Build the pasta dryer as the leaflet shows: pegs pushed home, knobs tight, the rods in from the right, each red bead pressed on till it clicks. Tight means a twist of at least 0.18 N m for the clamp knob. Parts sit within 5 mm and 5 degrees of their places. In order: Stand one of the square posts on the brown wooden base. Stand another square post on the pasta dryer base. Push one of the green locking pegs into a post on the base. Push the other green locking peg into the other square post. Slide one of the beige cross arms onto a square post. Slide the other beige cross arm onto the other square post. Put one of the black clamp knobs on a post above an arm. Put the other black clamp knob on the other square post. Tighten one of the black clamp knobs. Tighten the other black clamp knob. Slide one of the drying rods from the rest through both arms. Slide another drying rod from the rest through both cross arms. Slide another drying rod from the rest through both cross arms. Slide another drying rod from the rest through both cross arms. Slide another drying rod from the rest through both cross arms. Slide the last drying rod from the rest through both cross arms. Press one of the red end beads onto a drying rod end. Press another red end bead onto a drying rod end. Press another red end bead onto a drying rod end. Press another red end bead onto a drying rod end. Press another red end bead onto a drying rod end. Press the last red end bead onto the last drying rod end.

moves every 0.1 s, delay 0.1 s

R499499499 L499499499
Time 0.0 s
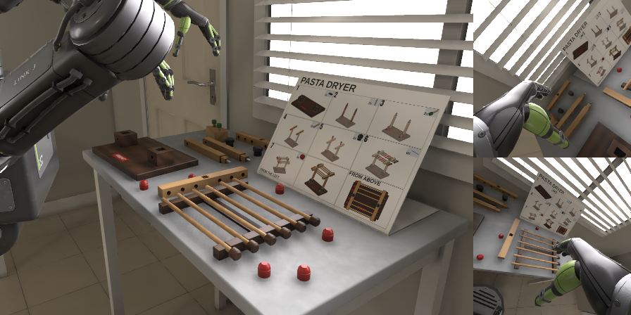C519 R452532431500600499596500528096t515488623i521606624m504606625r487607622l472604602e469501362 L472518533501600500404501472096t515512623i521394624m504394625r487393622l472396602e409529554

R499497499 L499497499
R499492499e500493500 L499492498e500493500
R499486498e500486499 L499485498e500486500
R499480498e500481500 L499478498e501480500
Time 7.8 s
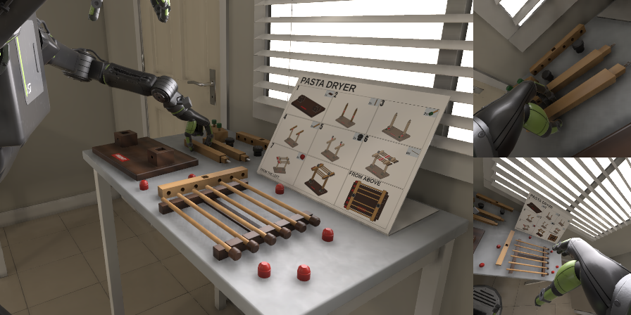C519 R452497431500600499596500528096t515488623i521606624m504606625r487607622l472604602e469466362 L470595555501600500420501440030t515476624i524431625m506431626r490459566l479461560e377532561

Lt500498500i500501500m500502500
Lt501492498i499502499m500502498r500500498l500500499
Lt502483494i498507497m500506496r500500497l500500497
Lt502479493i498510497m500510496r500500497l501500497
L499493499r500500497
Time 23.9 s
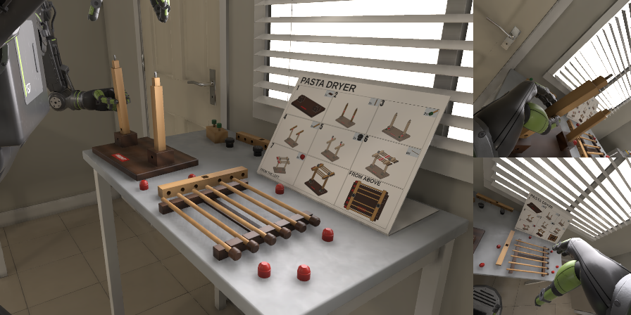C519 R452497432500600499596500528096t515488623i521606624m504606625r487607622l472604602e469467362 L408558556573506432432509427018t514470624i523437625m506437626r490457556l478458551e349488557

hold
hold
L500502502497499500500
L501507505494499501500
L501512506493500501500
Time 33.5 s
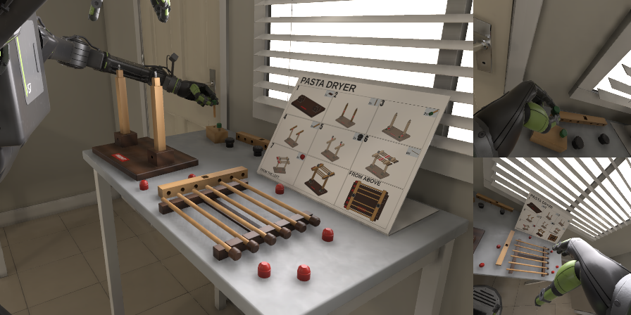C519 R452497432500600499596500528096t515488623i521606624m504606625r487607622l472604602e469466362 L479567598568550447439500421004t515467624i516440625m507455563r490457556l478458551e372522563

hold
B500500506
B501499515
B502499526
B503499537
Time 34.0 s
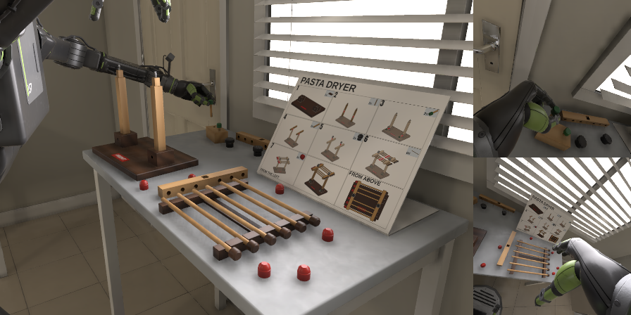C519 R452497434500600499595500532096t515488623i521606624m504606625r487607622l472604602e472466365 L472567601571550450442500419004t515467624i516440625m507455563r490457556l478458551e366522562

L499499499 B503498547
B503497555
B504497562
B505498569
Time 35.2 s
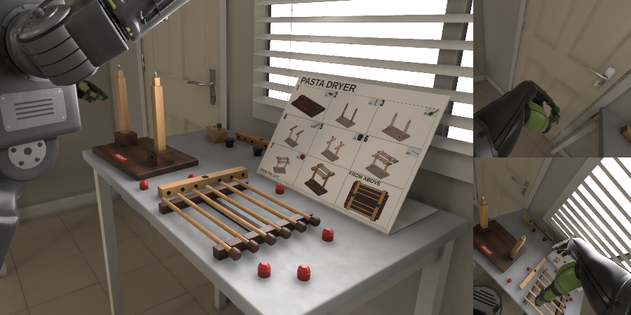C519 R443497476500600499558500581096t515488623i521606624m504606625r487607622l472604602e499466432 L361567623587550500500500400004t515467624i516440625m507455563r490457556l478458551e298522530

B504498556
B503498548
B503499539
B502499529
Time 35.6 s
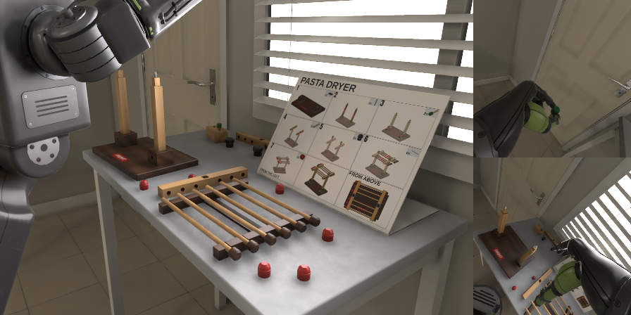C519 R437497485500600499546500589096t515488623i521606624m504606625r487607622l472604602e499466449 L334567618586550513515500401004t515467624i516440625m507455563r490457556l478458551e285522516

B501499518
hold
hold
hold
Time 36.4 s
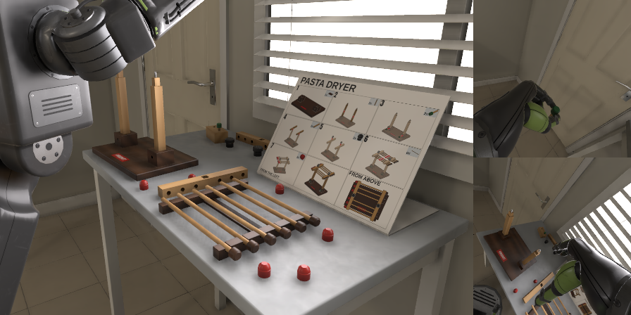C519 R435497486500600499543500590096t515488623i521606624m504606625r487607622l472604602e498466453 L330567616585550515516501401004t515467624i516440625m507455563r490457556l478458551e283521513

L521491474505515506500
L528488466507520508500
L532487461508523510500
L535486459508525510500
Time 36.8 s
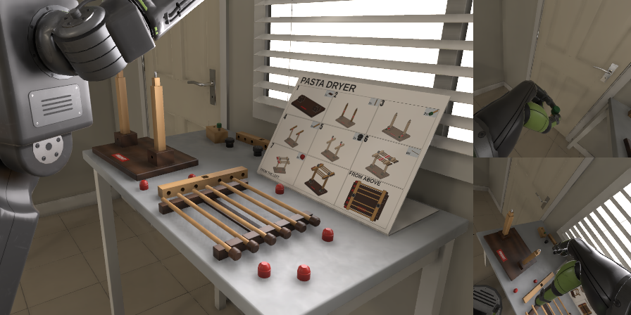C519 R435497486500600499543500590096t515488623i521606624m504606625r487607622l472604602e498466453 L340563602580560497488511401004t517467624i516440625m507455563r490457556l478458551e279517509

L536488458509525509500
L535489458510525509500
L535491458510525508500
L536493457511524506500
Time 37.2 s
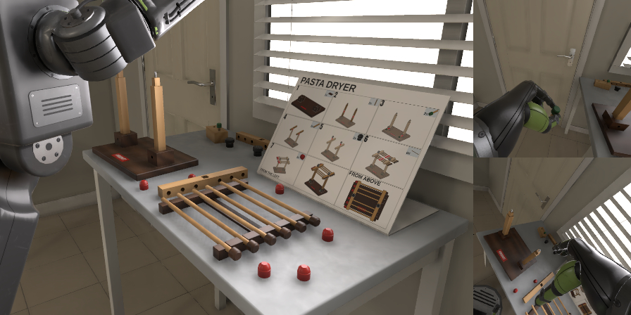C519 R435497486500600499543500590096t515488623i521606624m504606625r487607622l472604602e498467453 L355560583566572479451520415004t517467624i516440625m507455563r490457556l478458551e278515508

L536496456512524504500
L535498456513523504500
L535500455513523502500
L535501456513523500500
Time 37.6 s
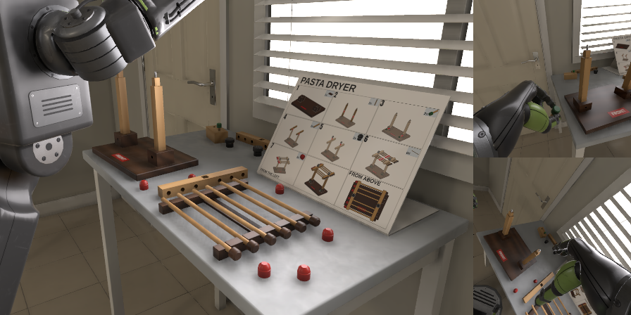C519 R435497486500600499543500590096t515488623i521606624m504606625r487607622l472604602e498466453 L370560564553580473424531442004t517467624i516440625m507455563r490457556l478458551e278515508

L535504456514522499500t500485495
L534506456515521498500
L534508455515521497500
L534510455516520497500
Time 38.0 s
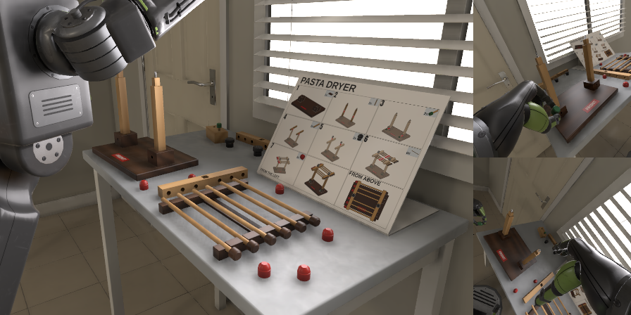C519 R435497486500600499543500590096t515488623i521606624m504606625r487607622l472604602e498466453 L385563545546585476412542478004t516467624i516440625m507455563r490457556l478458551e281519511

L533513456516518496500
L532514457516518494500
L531516457516517493500
L531518457516516492500
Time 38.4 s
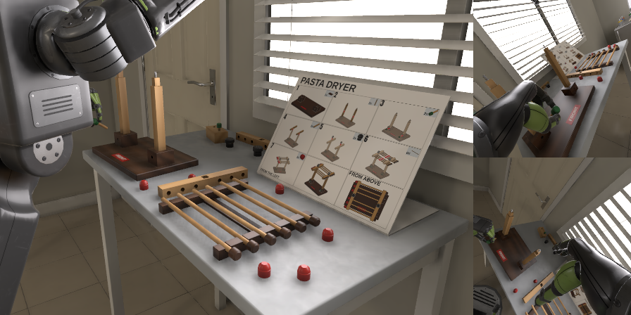C519 R435497486500600499543500590096t515488623i521606624m504606625r487607622l472604602e498466453 L399570527547587484414549514004t516467624i516440625m507455563r490457556l478458551e287527515

L531520457516515491500
L530522458516514490500
L530522459516513490500e523527507
L530522458516513490500
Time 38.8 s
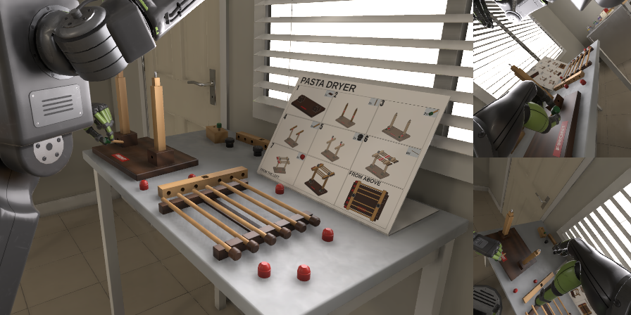C519 R435497486500600499543500590096t515488623i521606624m504606625r487607622l472604602e498466453 L412580509557582493428554544004t516467624i516440625m507455563r490457556l478458551e296539519

L529521462516513491500
L528520469514512492500
L525512485509508494500
L519505499504503497500
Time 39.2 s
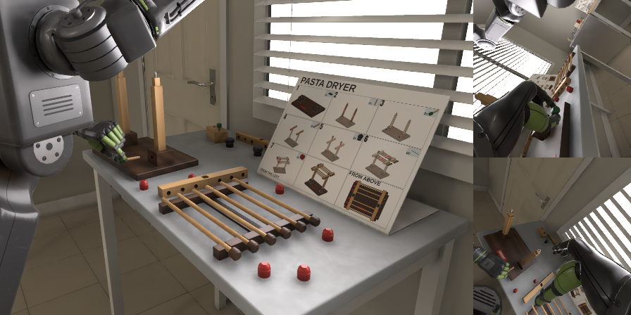C519 R435497486500600499543500590096t515488623i521606624m504606625r487607622l472604602e498466453 L425588497566575499444550565004t516467624i516440625m507455563r490457556l478458551e308550520

L510500504
L503499501
hold
hold
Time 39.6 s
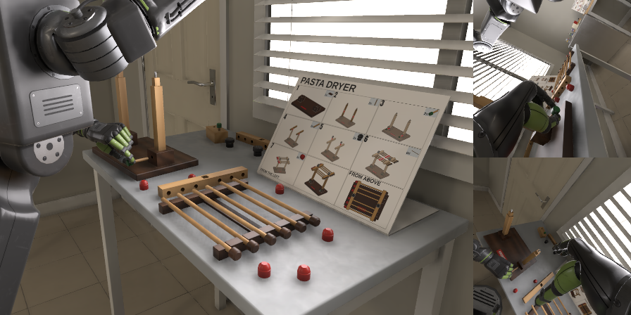C519 R435497486500600499543500590096t515488623i521606624m504606625r487607622l472604602e498466453 L428588498566575499444550566004t516467624i516440625m507455563r490457556l478458551e310551521

hold
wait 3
L499500500
hold
hold
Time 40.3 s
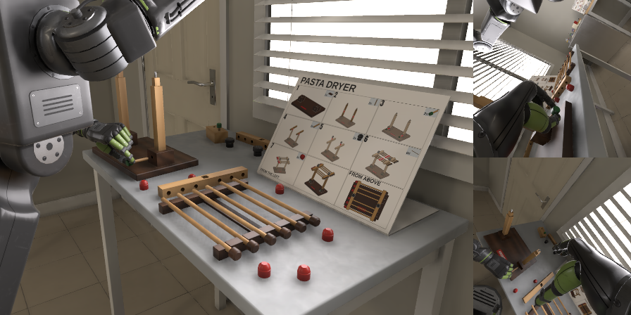C519 R435497486500600499543500590096t515488623i521606624m504606625r487607622l472604602e498466453 L428589498566575499444550566004t516467624i516440625m507455563r490457556l478458551e310551521

hold
L502499501
L505499504
L506499505
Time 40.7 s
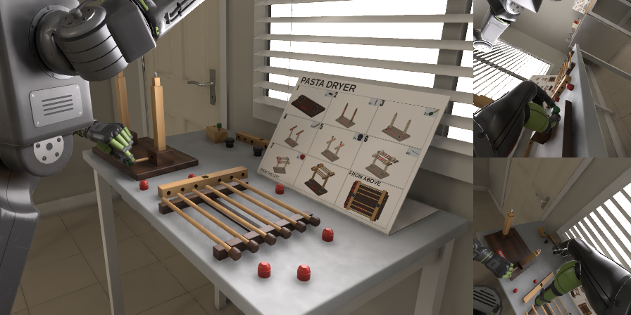C519 R435497486500600499543500590096t515488623i521606624m504606625r487607622l472604602e498466453 L428589499566575499444550566004t516467624i516440625m507455563r490457556l478458551e311551521

L505499504
L505499503
L505499503
L505498504
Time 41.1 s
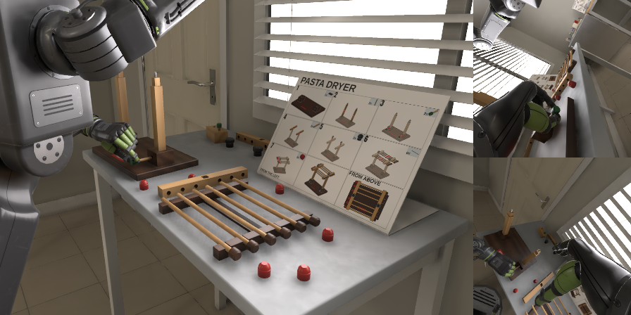C519 R435497486500600499543500590096t515488623i521606624m504606625r487607622l472604602e498466453 L430589501566575499444550566004t517467624i516440625m507455563r490457556l478458551e313552522

L505498504
L504499503
hold
hold
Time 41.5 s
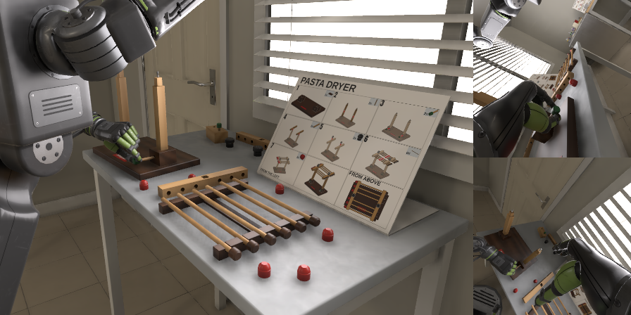C519 R435497486500600499543500590096t515488623i521606624m504606625r487607622l472604602e498466453 L432589502566575499444550566004t517467624i516440625m507455563r490457556l478458551e314552522

hold
L497499497
L492499493
L490499490
L490499491
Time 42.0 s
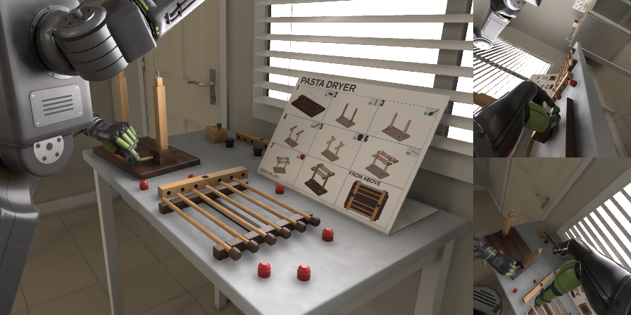C519 R435497486500600499543501590096t515488623i521606624m504606625r487607622l472604602e498466453 L430589500566575499444550566004t516467624i516440625m507455563r490457556l478458551e311551521

L494499494
hold
hold
L500499499
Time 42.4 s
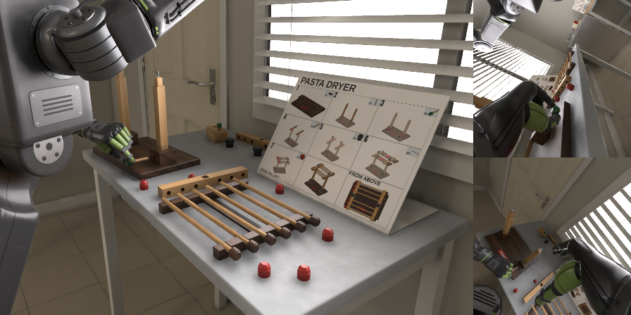C519 R435497486500600499543500590096t515488623i521606624m504606625r487607622l472604602e498466453 L428588499566575499444550566004t516467624i516440625m507455563r490457556l478458551e310551521

hold
hold
L504499501
L508499504
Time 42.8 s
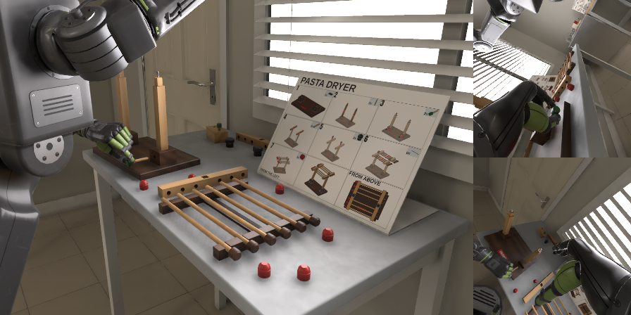C519 R435497486500600499543500590096t515488623i521606624m504606625r487607622l472604602e498466453 L428588499566575499444550566004t516467624i516440625m507455563r490457556l478458551e311551521

L509499505
L508499505
L507499504
L506499504t500486496i502516494
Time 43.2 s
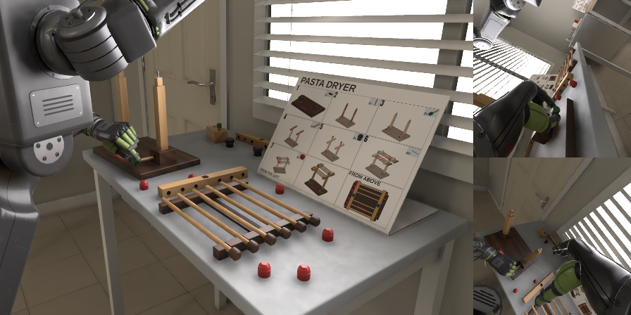C519 R435497486500600499543500590096t515488623i521606624m504606625r487607622l472604602e498466453 L432588501566575499444550566004t516467624i516440625m507455563r490457556l478458551e314552522

L505499504
L504499503
L503499502
hold
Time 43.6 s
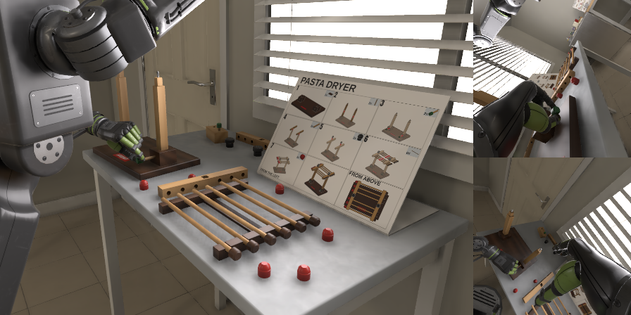C519 R435497486500600499543500590096t515488623i521606624m504606625r487607622l472604602e498466453 L434588503566575499444550566005t515468624i516441625m507455563r490457556l478458551e316553523

hold
hold
L504499503
L509499507
L513499510t500484495i502514495
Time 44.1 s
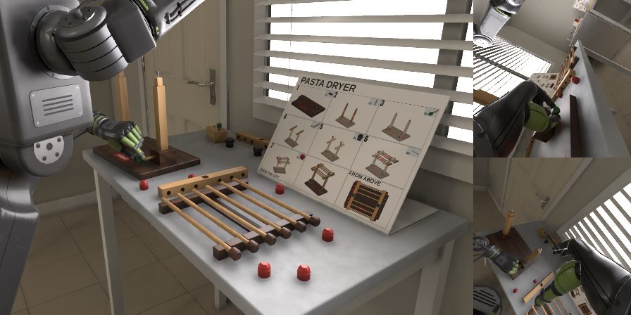C519 R435497486500600499543500590096t515488623i521606624m504606625r487607622l472604602e498466453 L435588504566575499444550566005t515468624i516441625m507455563r490457556l478458551e318553523

L513499512
L512499510
L509499507
L505499504
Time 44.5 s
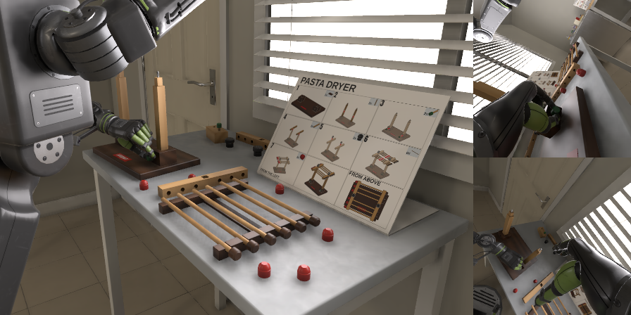C519 R435497486500600499543500590096t515488623i521606624m504606625r487607622l472604602e498466453 L440588509566575499444550566004t516467624i516440625m507455563r490457556l478458551e323554524

hold
hold
hold
L502499502
L503499503
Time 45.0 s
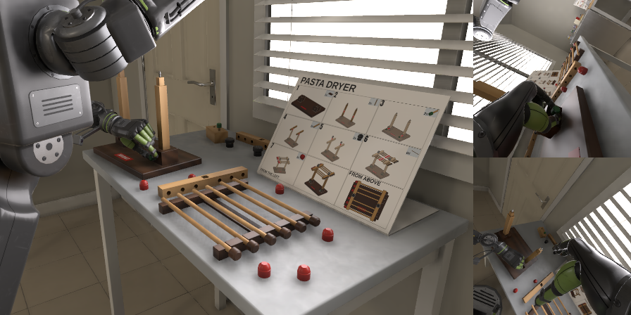C519 R435497486500600499543500590096t515488623i521606624m504606625r487607622l472604602e498466453 L441588510566575499444550566004t516467624i516440625m507455563r490457556l478458551e323554525

L503499503t499486495i503515494
hold
hold
hold
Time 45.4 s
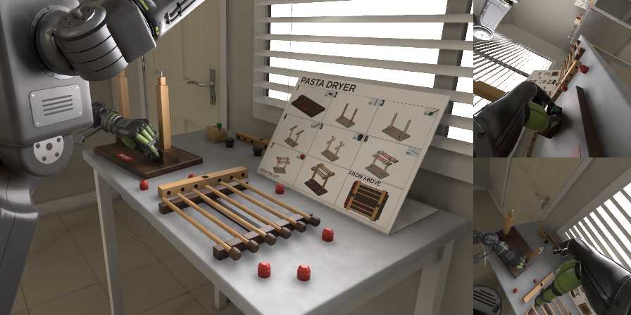C519 R435497486500600499543500590096t515488623i521606624m504606625r487607622l472604602e498466453 L442588510566575499444550566004t517467624i516440625m507455563r490457556l478458551e324554525

hold
Ri499500500m500493500r500499500
Ri497500500m500467494r500480501l501492504
Ri495500500m501445473r501448487l503463506
Rm502451457r502438457l507439486
Ri497500500m501475462r502461448l506448460
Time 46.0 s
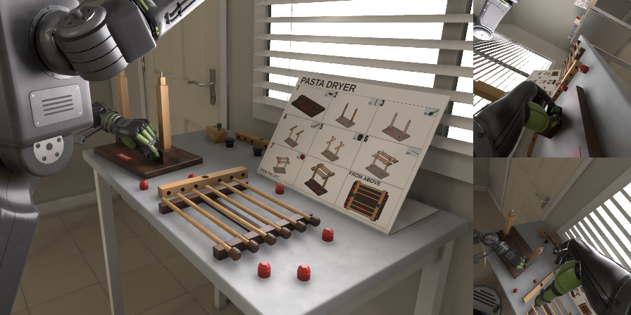C519 R435497486500600499543500590074t515488623i517604624m505551598r489552605l475563606e498466453 L442588510566575499444550566004t517467624i516440625m507455563r490457556l478458551e324554525

Rm501493480r502488463l504476457
Rm501498493r501499488l500497473
Rm501499495r500500498 Lt497486495
R501500499500499500500t500504501i500491501m500500496r500500497l500501495
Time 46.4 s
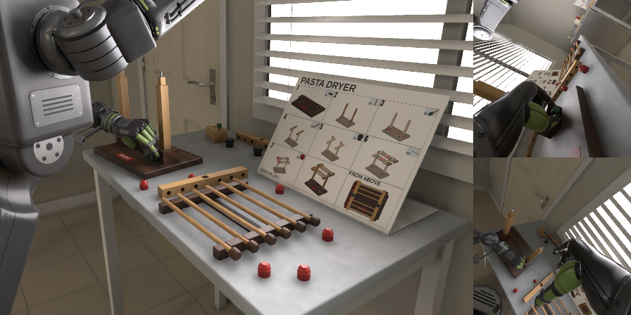C519 R435497486500600499543500590071t515488623i515605624m506543577r490540569l478539562e498466453 L442588510566575499444550566004t517467624i516440625m507455563r490457556l478458551e324554525

R505505502499496501500e508506493
R510512507497492501500t500507501i500492501e516510486
R518520512495486502500t500507500i500494500e524519479
R524527517494481503500t500506500i500494500e529533480
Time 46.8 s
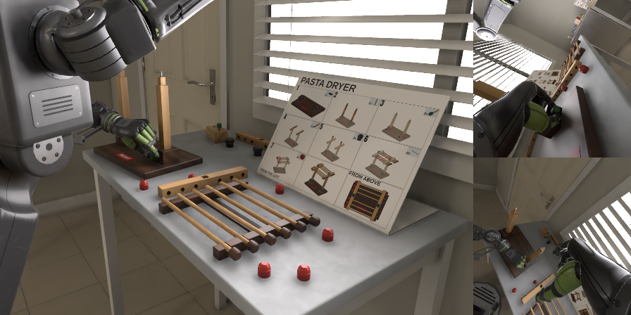C519 R439502489499600495531505595058t515496624i515594625m506544574r490540566l478539559e504471448 L442588510566575499444550566004t517467624i516440625m507455563r490457556l478458551e324554525

R529533520493478504500t500505500i500495500
R531536521492476504500t500506500i500494500
R531537521492475504500t500506500i500494500
R529537522492475504500t500506500i500494500
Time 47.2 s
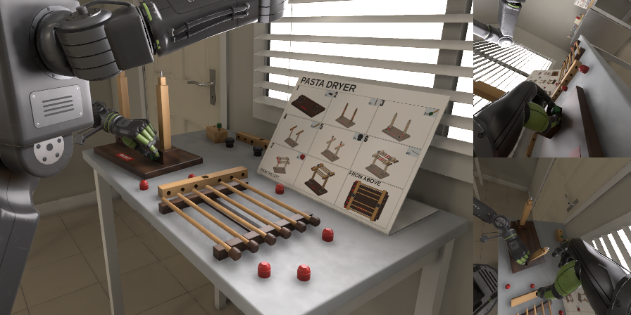C519 R452517498497598482496518598047t515503624i515586625m506544574r490540566l478539559e515491442 L442588510566575499444550566004t517467624i516440625m507455563r490457556l478458551e324554525

R526539521493476504500t500506500i500494500
R524540520495476503500t500506500i500495500
R521542519497477503500t500505500i500495500
R518544518499478503500t500505500i500495500
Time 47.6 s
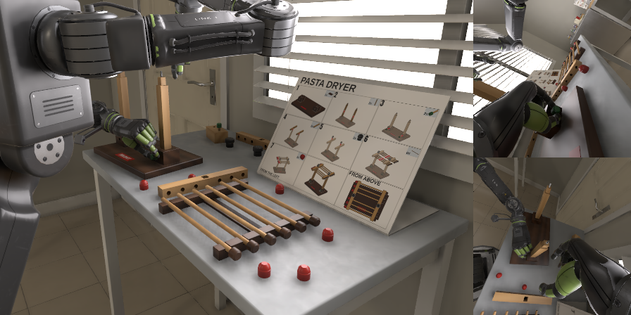C519 R463535507499596472461525588036t515510624i515579625m506544574r490540566l478539559e517505441 L442588510566575499444550566004t516467624i516440625m507455563r490457556l478458551e324554525

R514545517502479502500t500504500i500495500
R510546516504480502500t500504500i500495500
R506547514505481502500t500504500i500495500
R503548513507483503500t500504500i500496500
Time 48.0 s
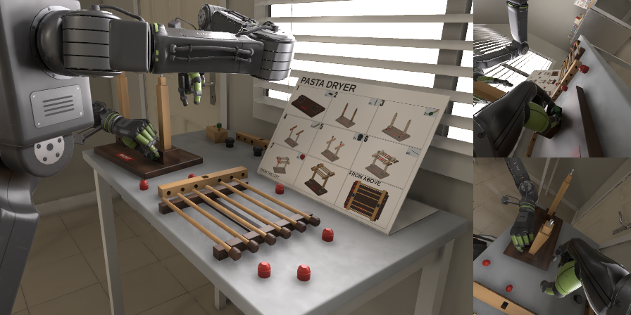C519 R468555515503597476435520573028t515515624i515573625m506544574r490540566l478539559e516517443 L442588510566575499444550566004t516467624i516440625m507455563r490457556l478458551e324554525

R500548512509485503500t500504500i500496500
R497548510511486503500t500504500i500496500
R495546509511487503500t500504500i500496500
R495541508510489503500t500504500i500495500e495521497
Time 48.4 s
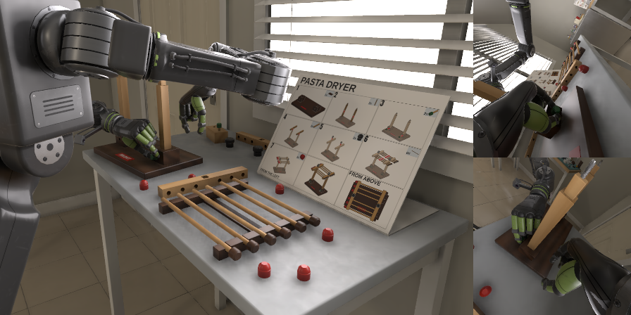C519 R467576521501600491420507560021t515520624i516568625m506544574r490540566l478539559e514529443 L442588510566575499444550566004t516467624i516440625m507455563r490457556l478458551e324554525

R496532506508492502500t500504500i500495500
R497521503506495501500t500504500i500495500
R497510501t500504500i500495500
Rt500504500i500495500
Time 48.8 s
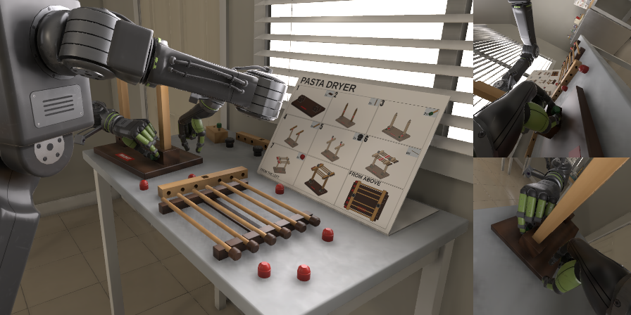C519 R466587523500600500415500553013t516524624i516562626m506544574r490540566l478539559e512534442 L442588510566575499444550566004t516467624i516440625m507455563r490457556l478458551e324554525

Rt499504500i500495500
Rt499505500i500495500
Rt500505500i501495500
Rt500505500i501494500
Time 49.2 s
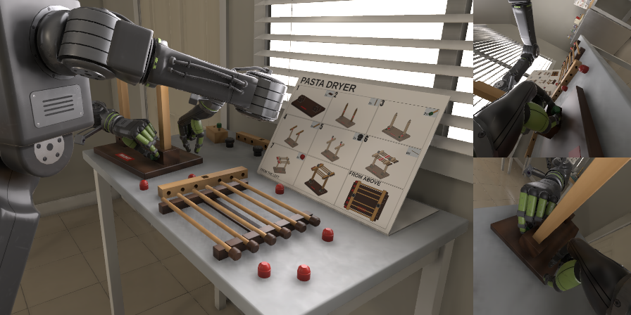C519 R466587523500600500415500553005t515530624i516556626m506544574r490540566l478539559e512534442 L442588510566575499444550566004t516467624i516440625m507455563r490457556l478458551e324554525

Rt500505500i501495500
Rt500505500i500496499
R500499499t500505500
Rt500505500
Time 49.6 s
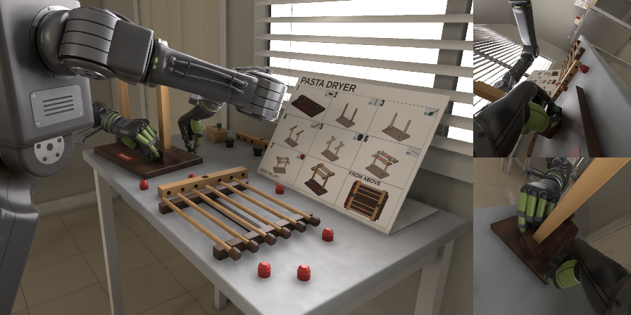C519 R466587523500600500415500553000t515536624i517550625m506544574r490540566l478539559e512534442 L442588510566575499444550566004t516467624i516440625m507455563r490457556l478458551e324554525

Rt500505500
R499498499t500505500
Rt500503499i500498499
Rt501513495i502487495m500500498r500501498l500500499
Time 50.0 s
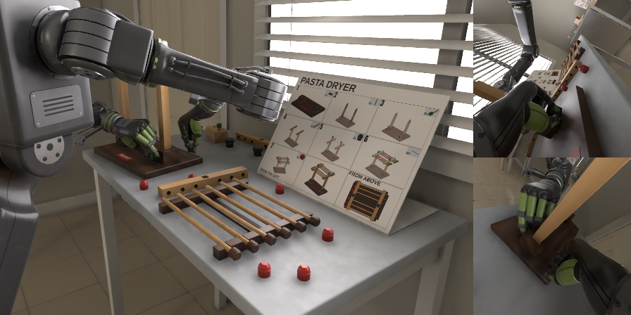C519 R466587523500600500415500553000t515540625i517552625m506544574r490540566l478539559e512534442 L442588510566575499444550566004t516467624i516440625m507455563r490457556l478458551e324554525

Rt503524489i505476489m500500497r500500497l501500497
Rt504531484i506469483m500500497r500500497
R499501500m500500497r500500497l501501497
R497506501i506470483m500500497r500500497
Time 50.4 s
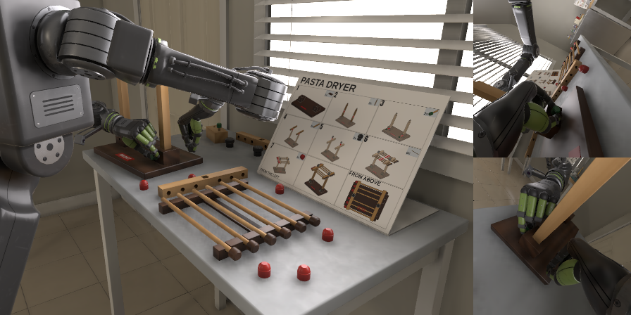C519 R466587523500600500415500553000t513542623i517549625m506544571r490540563l479540556e512534442 L442588510566575499444550566004t516467624i516440625m507455563r490457556l478458551e324554525

R496509502m500500497r500500497l500500498
R496509503m500500497r500500497l500500498
R497507502m500500497r500500497l500500498
R498506500m500500497r500501497l500501498
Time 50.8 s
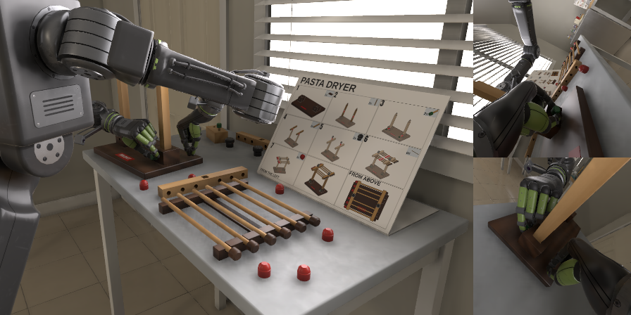C519 R464591525500600500415500553000t512542623i517549625m506544567r491540559l479540553e511536443 L442588510566575499444550566004t516467624i516440625m507455563r490457556l478458551e324554525

Rm500500497l500501498 L501499501
R500503499 L502499502
Rm500501498r499501499l500501499 L503499503
Ri506471483 L504499504
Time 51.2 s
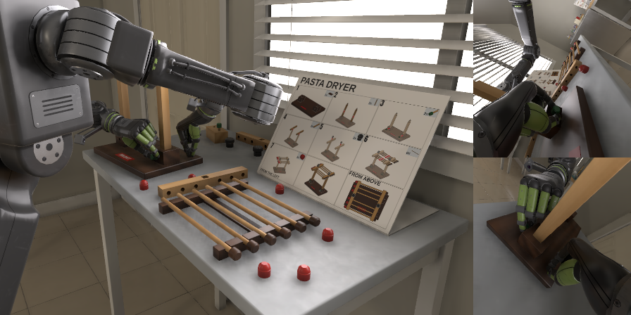C519 R464591525500600500415500553000t512542623i517548625m506544564r490541557l478541551e511537444 L442588511566575499444550566004t517467624i517440625m507455563r490457556l478458551e324554525

Rr499501499 L504499504
Rr500502499 Lt495486495
hold
hold
Lt497493498i501508498
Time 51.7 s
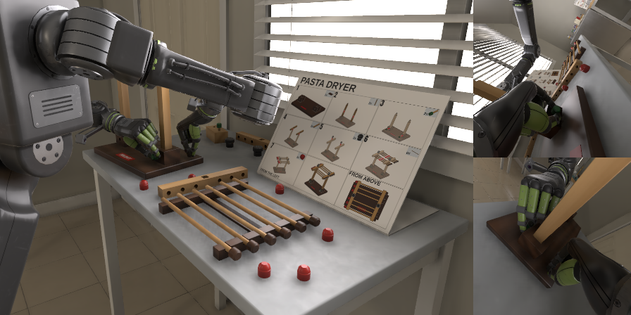C519 R465591525500600500415500553000t511542623i517548625m506545563r490543556l478542551e511537444 L443588511566575499444550566004t518467624i517440625m507455563r490457556l478458551e325554525

L501499501t501500500i500501500
Lt500502500i500498500
L499500499t499504500i500496500
L495500495t498508500i499492500m500501503r500501502l500501501
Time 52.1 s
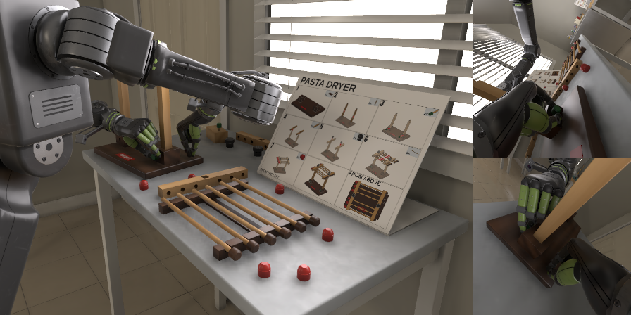C519 R465591525500600500415499553000t511542623i517548625m506545563r490543556l478542551e511537444 L443588511566575499444550566007t519469624i517438625m507455563r490457556l478458551e325554525

L491500491t497509500i499491500m500501507r500500504l501502505
L490500490i499495500m500502507r500501504l500501504
L491499491t498502500m499500506r500503504l501502504
L494500494m499500505r500502504l501501504
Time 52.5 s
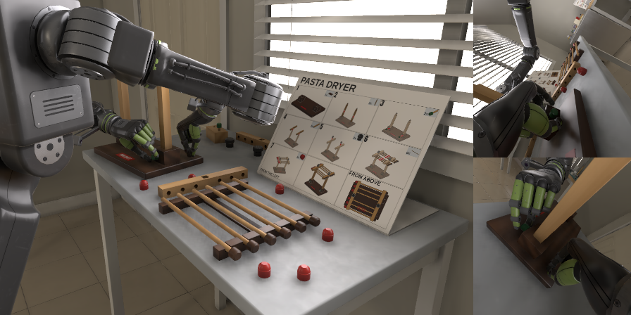C519 R465591525500600500415499553000t511542623i517548625m506545563r490543556l478542551e511537444 L440588508566575499444550566018t516477624i516430625m507457570r490458560l478460555e321554524

Lm500500502r500501505l501500504
L500499499m500500502
Lt500500501
Lr500500501l500500501
